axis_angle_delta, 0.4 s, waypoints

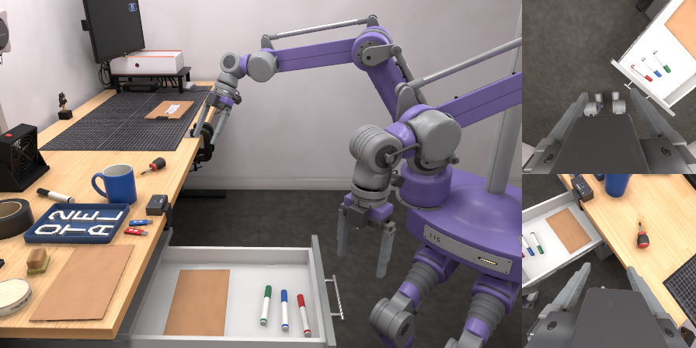R 343 -700 364, 52 -2 -85, 10 -99 8, 70. L 440 -58 304, 0 0 -100, 0 -100 0, 80. Camera 1007 260 801, -61 -65 -44, -73 69 -1

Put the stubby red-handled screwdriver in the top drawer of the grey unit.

right position: 4.6 -8.1 -0.1; rotation: 0.21 -0.75 -0.63 4.8
left position: 0.0 0.0 0.0; rotation: 0.94 0.34 -0.02 0.1
